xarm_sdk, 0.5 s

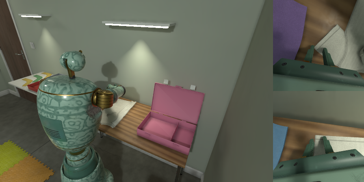R 670 26 28, 56 6 -83, 23 -97 9, 30. L 360 129 28, 12 -9 -99, -2 -100 9, 30. Base. Camera -592 -717 877, 82 32 -47, 37 -93 1
right.set_servo_cartesian([670.2, 25.8, 28.1, 173.7, -33.8, 17.0])
right.set_gripper_position(234)
left.set_servo_cartesian([360.3, 128.7, 27.7, 175.1, -7.1, -0.8])
left.set_gripper_position(228)
base.move(0.0, 0.0, 0.0)

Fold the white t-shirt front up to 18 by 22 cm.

right.set_servo_cartesian([671.0, 23.9, 13.5, 173.8, -34.2, 17.1])
right.set_gripper_position(154)
left.set_servo_cartesian([358.8, 125.7, 12.6, 175.1, -7.4, -0.9])
left.set_gripper_position(151)
base.move(-0.1, 0.2, 0.0)
